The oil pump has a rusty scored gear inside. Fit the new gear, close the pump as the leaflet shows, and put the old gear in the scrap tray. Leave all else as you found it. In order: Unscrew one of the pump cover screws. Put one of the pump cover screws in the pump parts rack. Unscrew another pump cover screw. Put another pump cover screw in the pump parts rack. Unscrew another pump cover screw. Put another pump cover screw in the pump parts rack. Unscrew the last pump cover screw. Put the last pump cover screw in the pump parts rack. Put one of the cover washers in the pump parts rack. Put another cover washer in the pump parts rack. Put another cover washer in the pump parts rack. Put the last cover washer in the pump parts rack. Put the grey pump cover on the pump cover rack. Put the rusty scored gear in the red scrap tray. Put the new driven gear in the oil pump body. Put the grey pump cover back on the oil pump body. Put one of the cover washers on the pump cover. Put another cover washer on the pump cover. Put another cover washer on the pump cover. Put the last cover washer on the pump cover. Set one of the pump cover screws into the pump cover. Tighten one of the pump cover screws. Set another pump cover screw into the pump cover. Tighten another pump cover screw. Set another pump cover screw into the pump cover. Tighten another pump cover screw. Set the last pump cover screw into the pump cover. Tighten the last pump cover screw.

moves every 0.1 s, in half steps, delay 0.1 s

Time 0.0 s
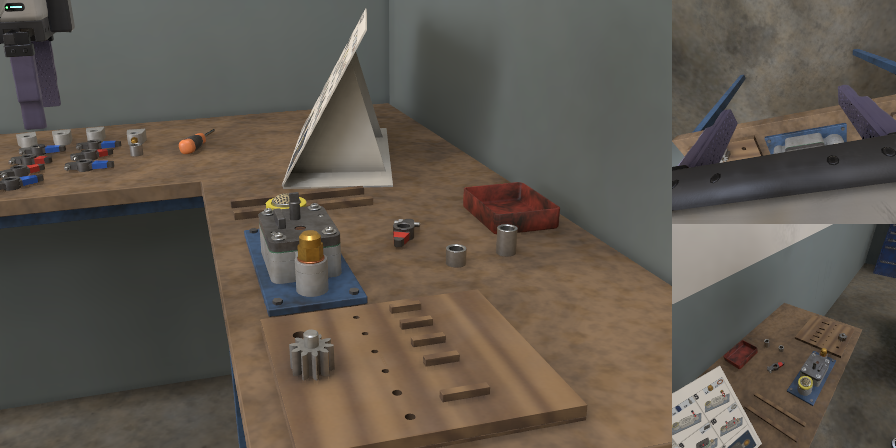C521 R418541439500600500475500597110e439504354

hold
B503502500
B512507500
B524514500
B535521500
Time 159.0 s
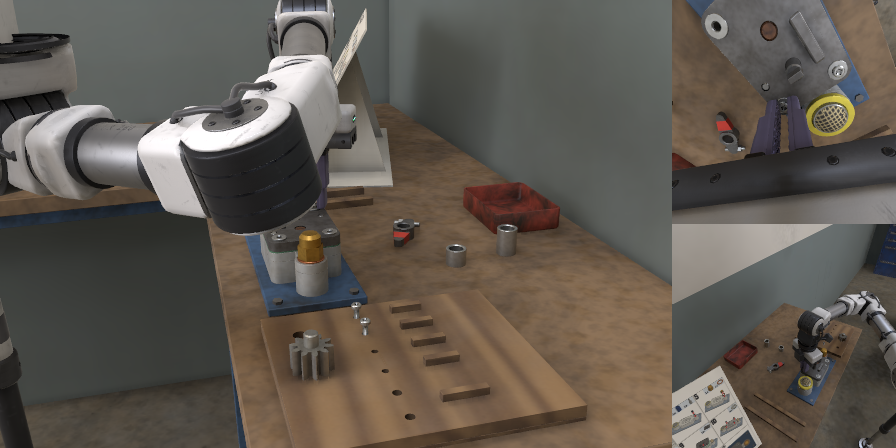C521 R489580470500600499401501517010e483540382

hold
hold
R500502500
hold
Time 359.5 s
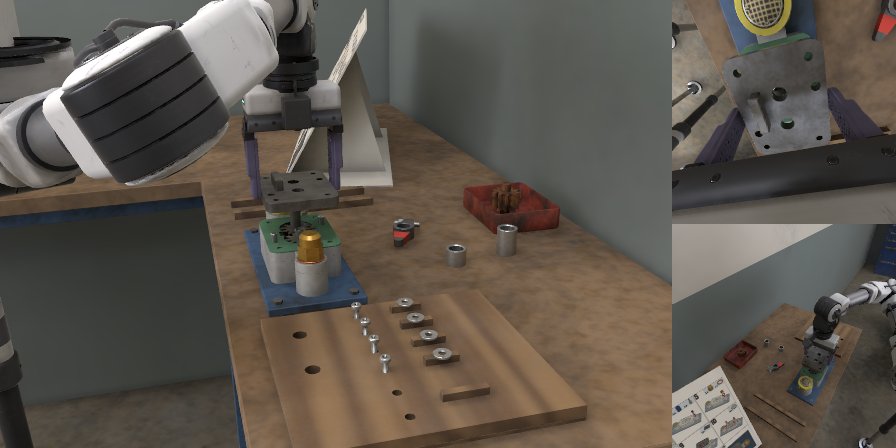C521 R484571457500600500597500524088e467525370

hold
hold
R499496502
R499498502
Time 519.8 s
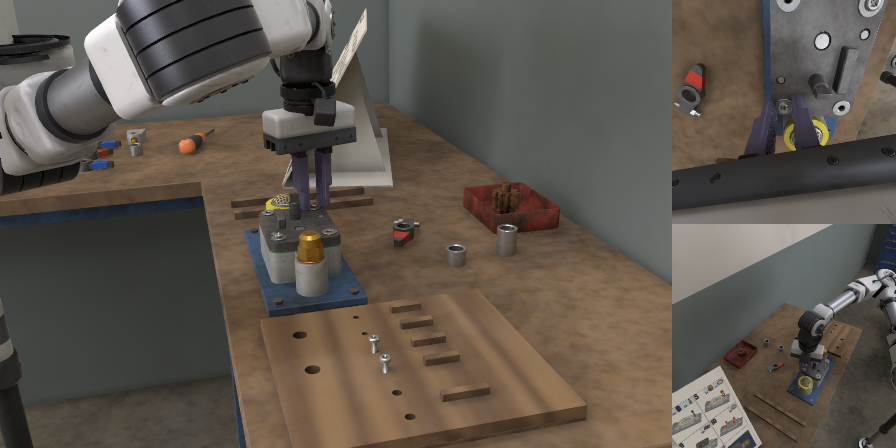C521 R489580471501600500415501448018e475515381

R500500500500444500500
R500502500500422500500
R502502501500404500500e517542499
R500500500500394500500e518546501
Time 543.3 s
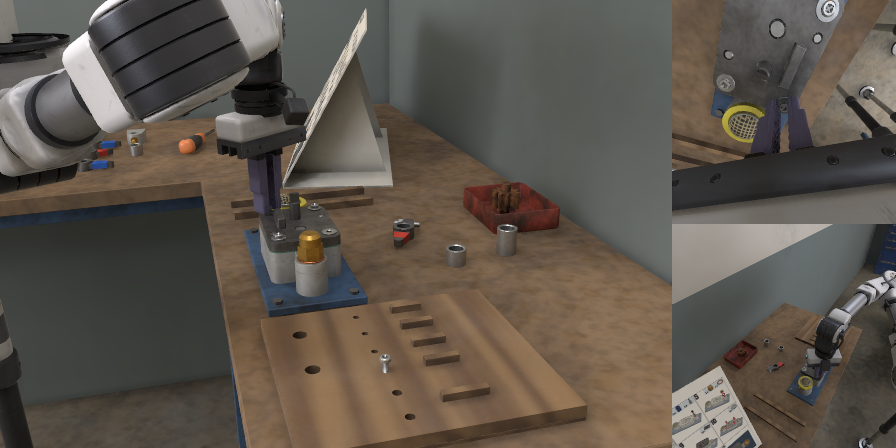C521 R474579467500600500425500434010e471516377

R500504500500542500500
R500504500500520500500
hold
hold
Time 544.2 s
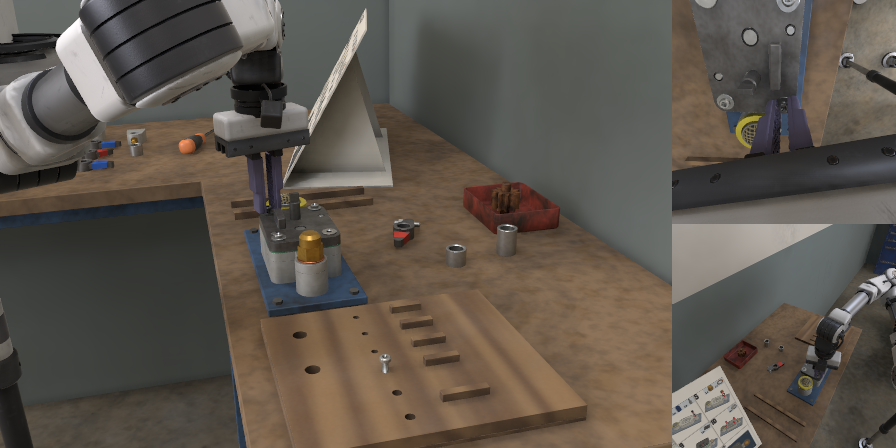C521 R474580467501600500413500451014e470513377

hold
R500500500500498500500
R500500500500488500500
R500498500500474500500
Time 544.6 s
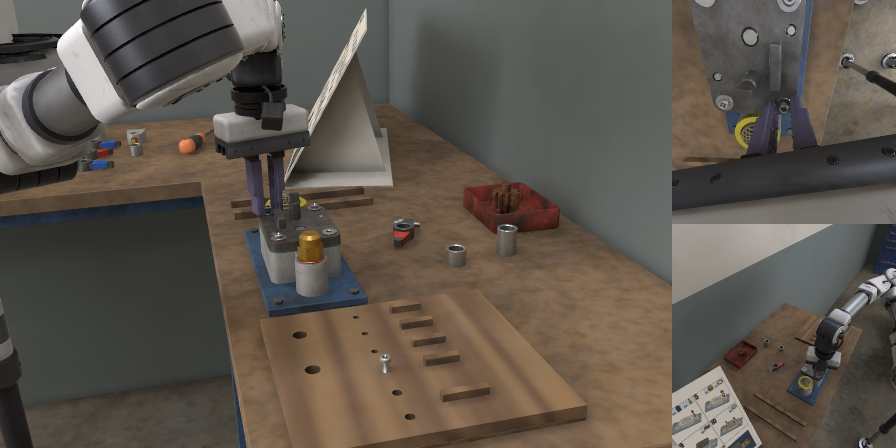C521 R474580467500600500414500450015e470513377

R500498500500454500500
R500500500500434500500
R500502500500412500500e519546499
R500502500500398500500e523554500
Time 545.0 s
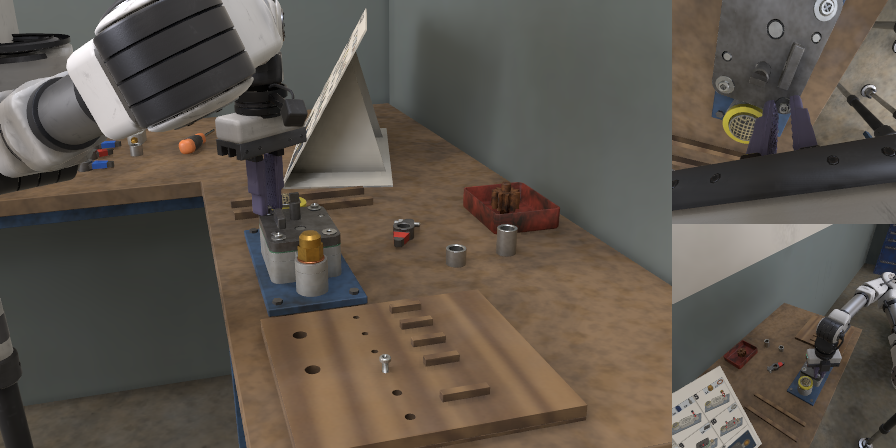C521 R474580467500600500439500421015e471517376

R500500500500392500500e522554502
R500500500500390500500e519550505
R500500500500390500500e517550507
R500500500500392500500e516548509
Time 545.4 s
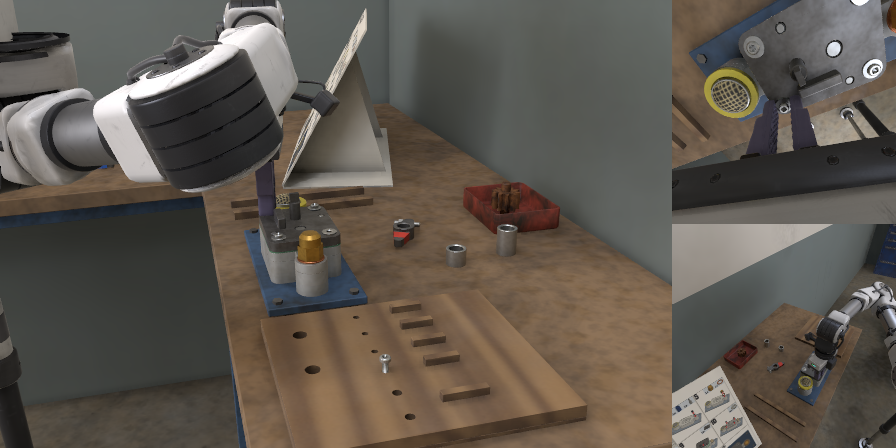C521 R474580467500600500514500401015e476529376

R500500500500392500500e509522507
R500500500500390500500e503504503
R500500500500390500500e503506503
R500500500500392500500e500498500
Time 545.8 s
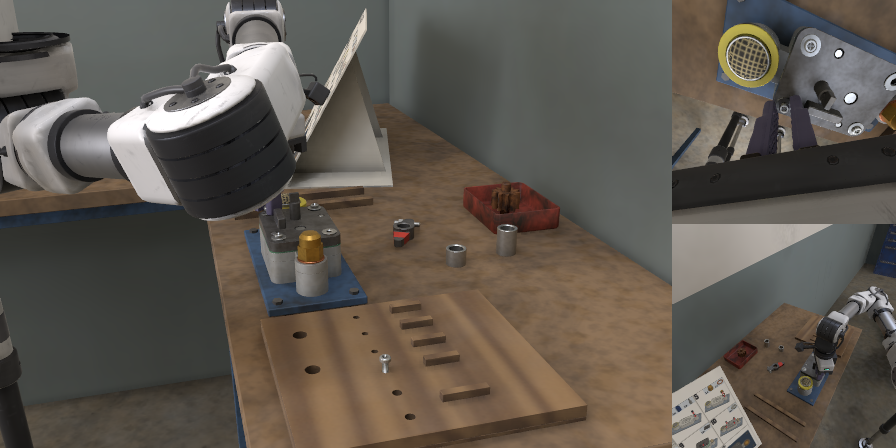C521 R474580467500600500581500441015e478534377

R502500501500392500500e498498499
R500498500500390500500e496492499
R500500500500390500500e502508501
R501500498500390500500e499496498
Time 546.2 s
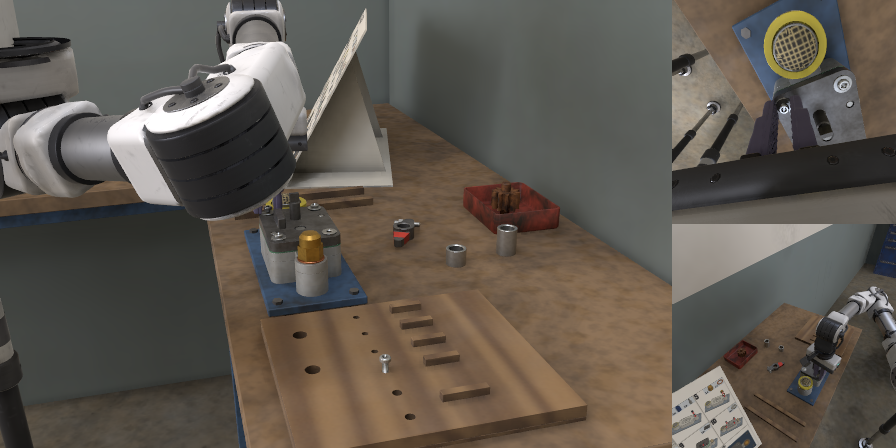C521 R474580467500600500596500526015e478535378

R500502500500390500500e502504501
R500500500500392500500e500500500
R500500500500392500500e500502500
R500500500500390500500e497492497
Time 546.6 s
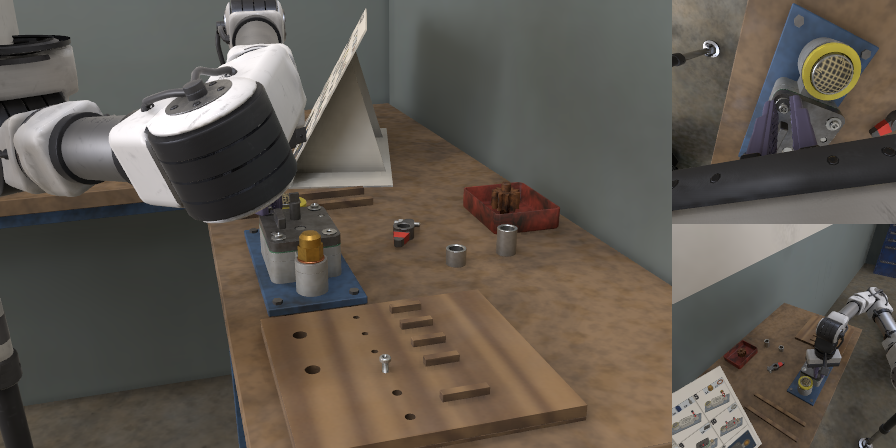C521 R474580466500600500557500582015e478535378

R498500499500390500500e498496499
R498500499500392500500e502506501
R500498500500392500500e500500500
R502500501500390500500e503508503
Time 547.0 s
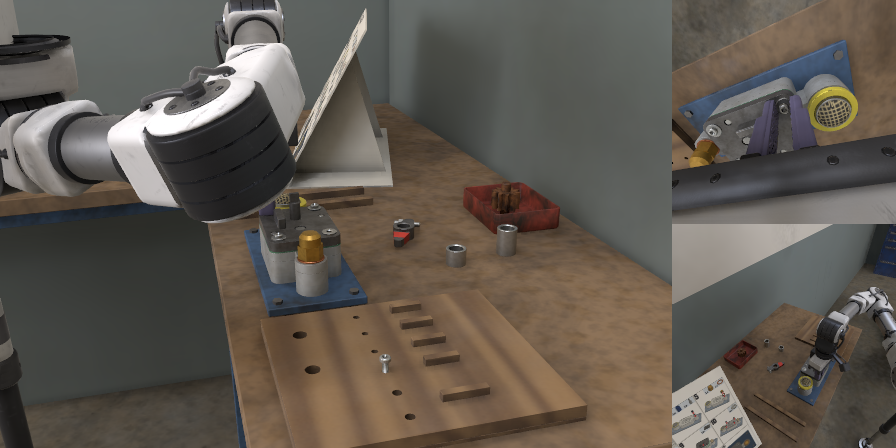C521 R474580466500600500481500598015e478535377

R500500500500390500500e498496499
R499500502500392500500e503502503
R500500500500402500500e507518506
R499500502500416500500
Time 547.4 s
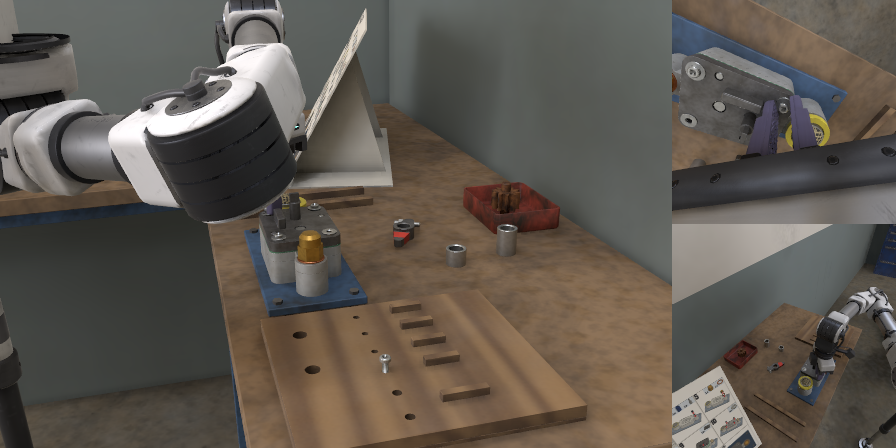C521 R474579467500600500417500556015e478535377

R500500500500438500500
R500500500500458500500
R500500500500478500500
hold
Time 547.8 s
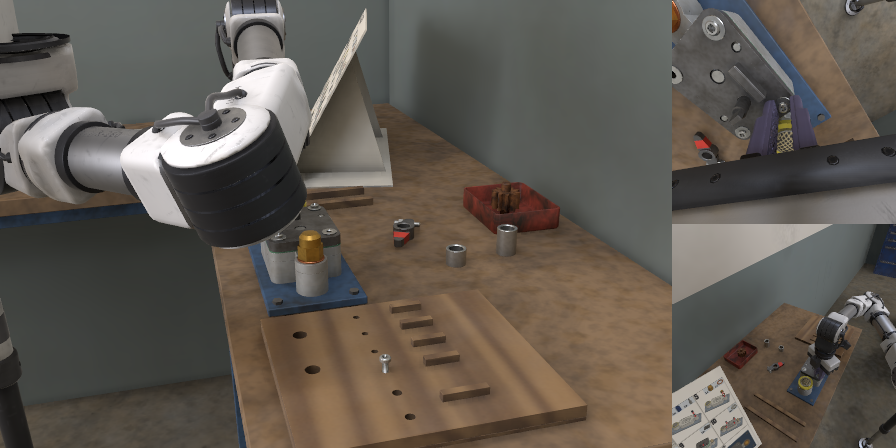C521 R474580467500600500402500517015e480541378

hold
R500500500498500499485
hold
hold
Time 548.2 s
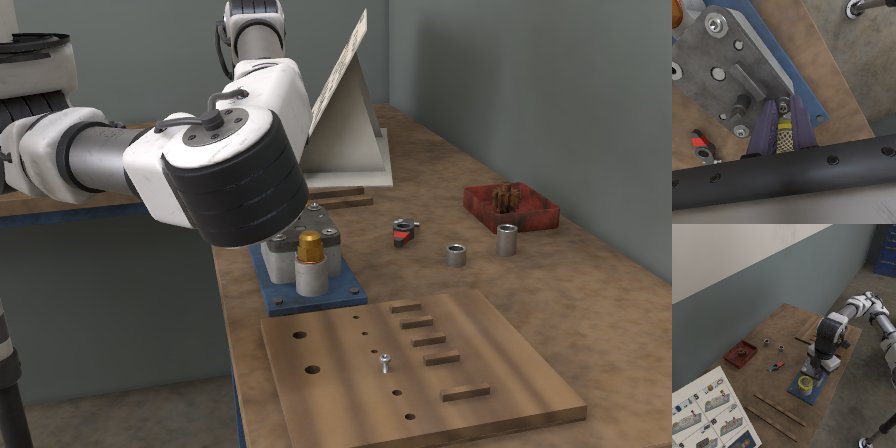C521 R474580467500600500401500516015e480541379

hold
R498500499
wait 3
R498500499500502500500
R498500499500512500500
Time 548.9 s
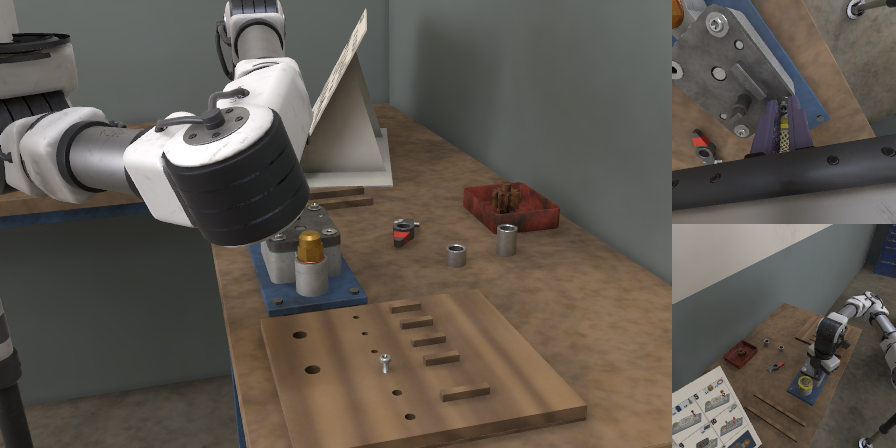C521 R474580467500600500401500516010e480540379

R498500499500526500500
R498500499500546500500
R498500499500568500500
R498500499500588500500
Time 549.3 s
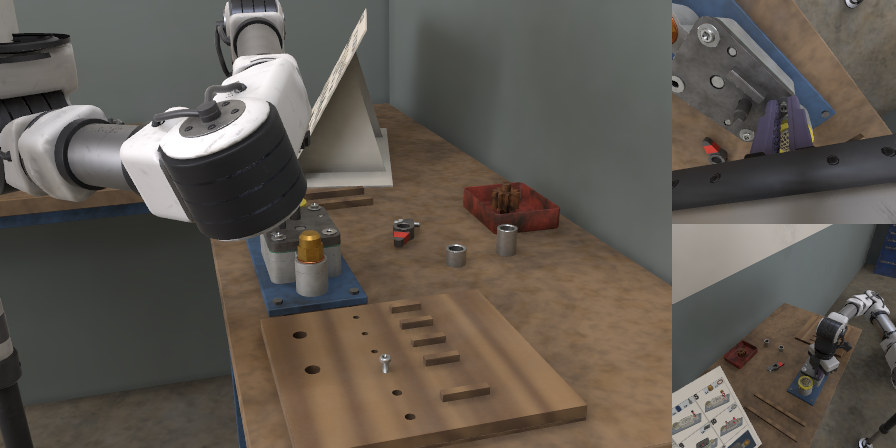C521 R474580467501600500406501534010e480538379

R496500499502602501500
R496500499502610501500e480450490
R496500501499610502500e481444495
R496502501499610502500
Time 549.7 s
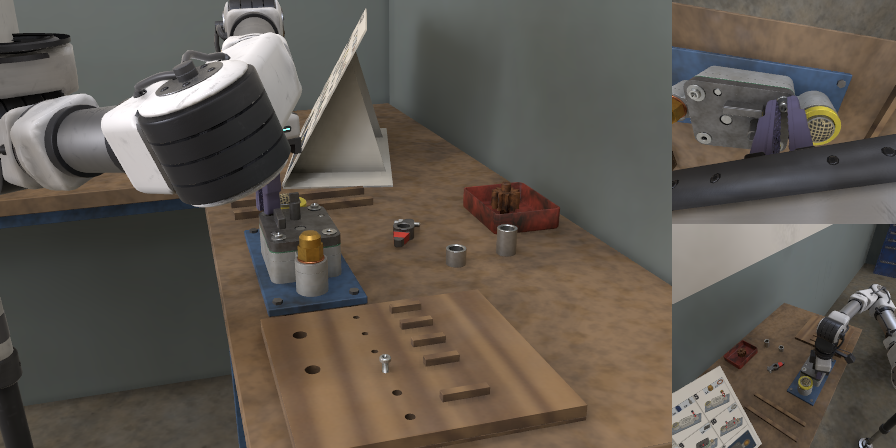C521 R474580467501600500459500591010e475527377

R496502501501610502500
R498502501502610501500
R498500501500610500500
R498500501500612500500e493480502
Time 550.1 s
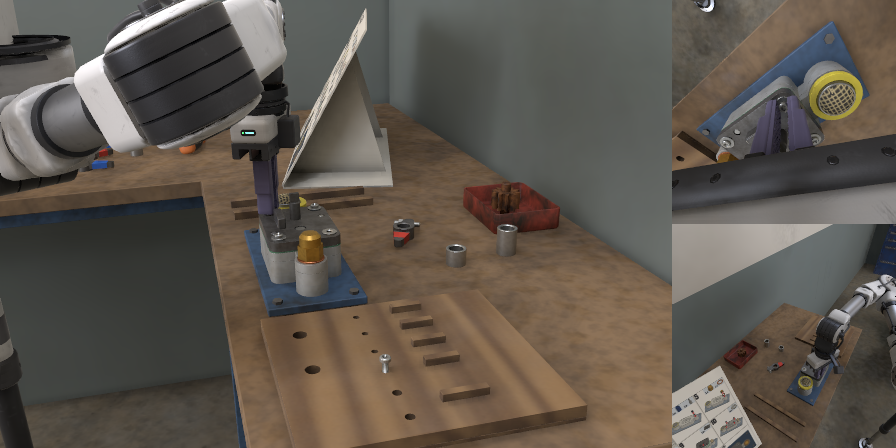C521 R474580466500600500527500596010e472519376

R497500503502612501500e498496499
R497502503502610501500e502504499
R497502503502610501500e504508499
R497502503502610501500e501504498
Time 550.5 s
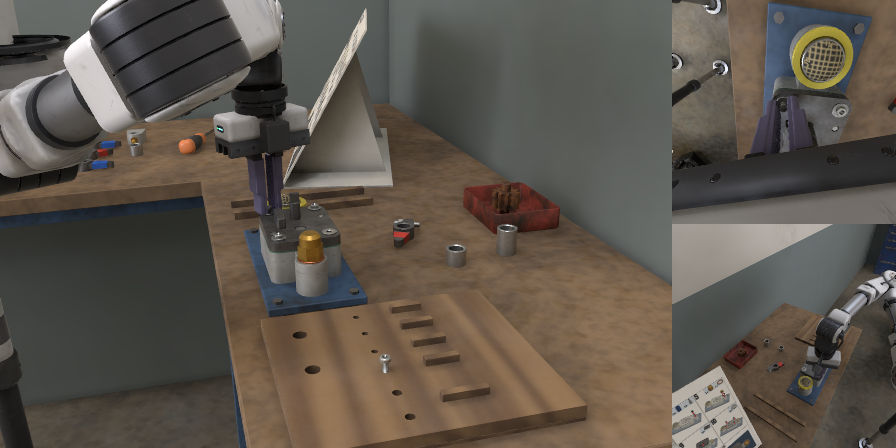C521 R474580466500600499588500547010e471516377

R497502503502610501500e501502498
R498502501502610501500e498498499
R499502502502612501500e501502498
R499502502502612501500e498498499
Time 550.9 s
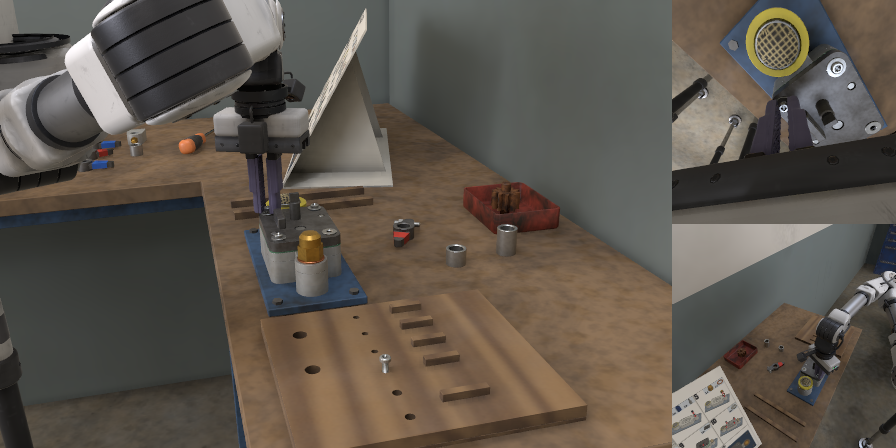C521 R474580466500600500595500470010e471516377

R499502502500610500500e504510501
R499502502500610500500e498500501
R499502502500610500500e502504501
R499502502500610500500e498492499
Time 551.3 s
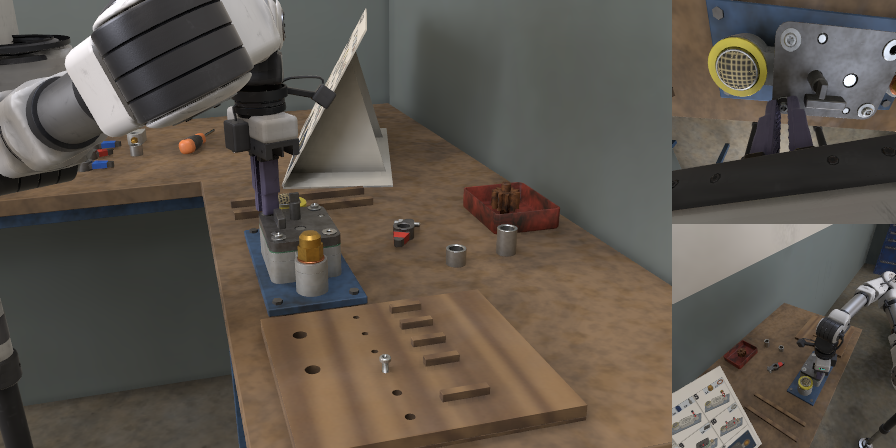C521 R474580467500600500545500410010e471516377

R502502501500610500500e502502501
R500502500500610500500e500502500
R500502500500608500500e504508499
R500502500500598500500e498492501
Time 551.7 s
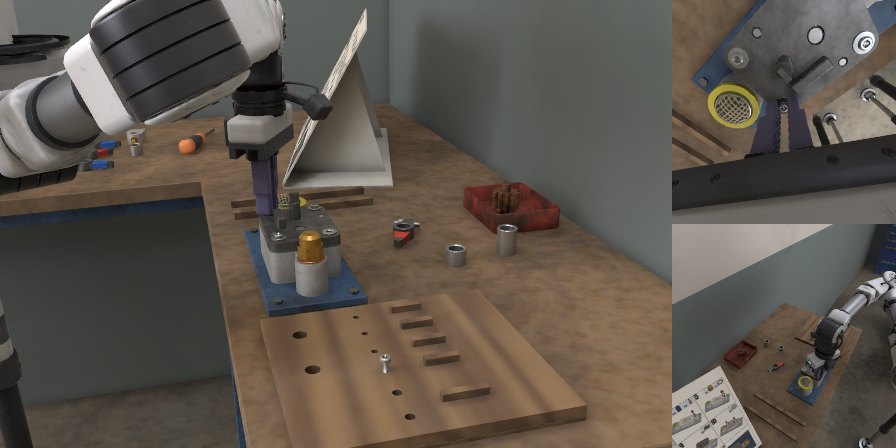C521 R474580467500600500466500406010e471516377

R500502500500584500500e489474503
R500500500500564500500e485472502
R498500499500542500500
R498500499500520500500
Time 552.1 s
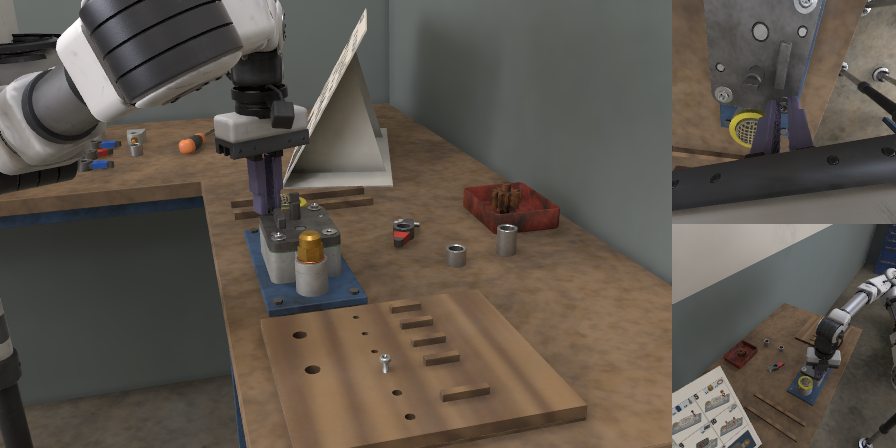C521 R474580467500600500416500446010e469512377

hold
hold
R499500498500500500514
R499500498500500500505
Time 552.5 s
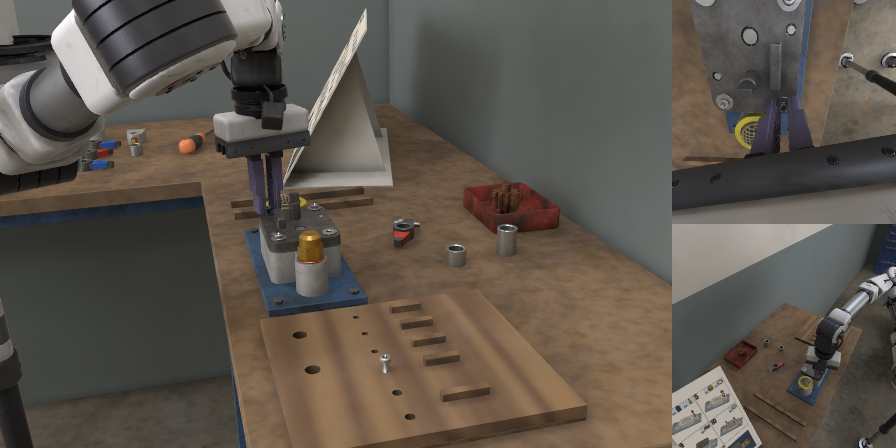C521 R474580467500600500413500450010e468511377

hold
hold
R500500500500498500500
R501500502500488500500
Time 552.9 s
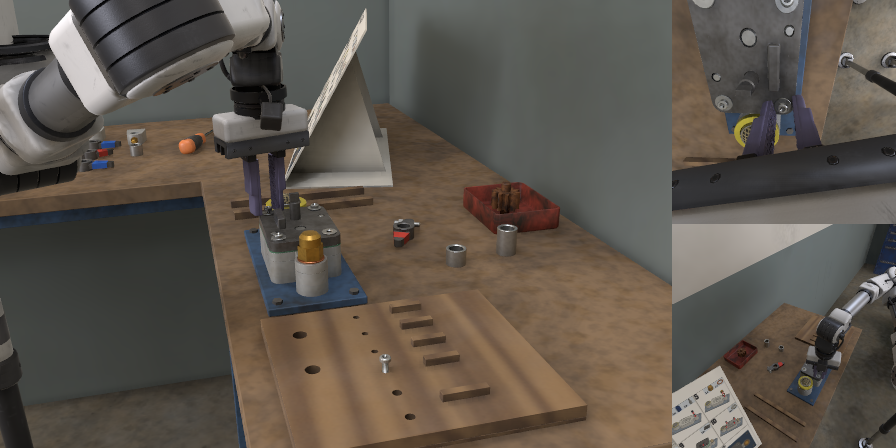C521 R474580467500600500413500451015e468511377

R501500502500474500500
R502500501500454500500
R500500500500432500500
R500500500500412500500
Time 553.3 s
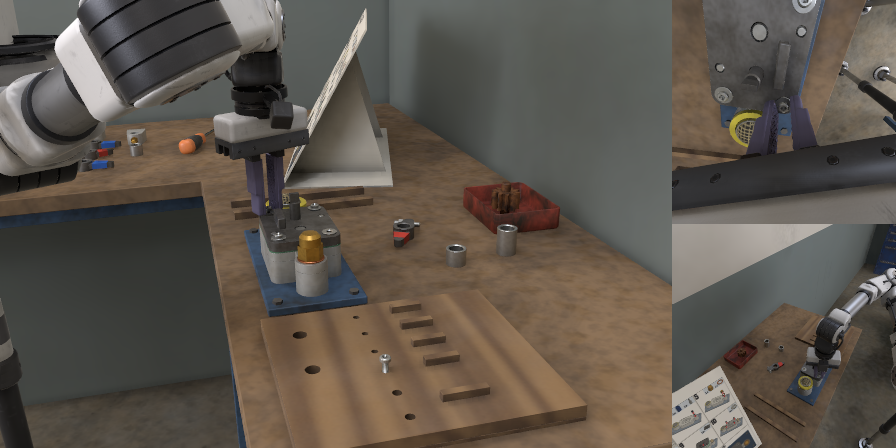C521 R474580467500600500424500435015e470514377

R500502500500398500500e525552501
R502502501500392500500e526556503
R502500501500392500500e524554505
R500500500500392500500e519550505
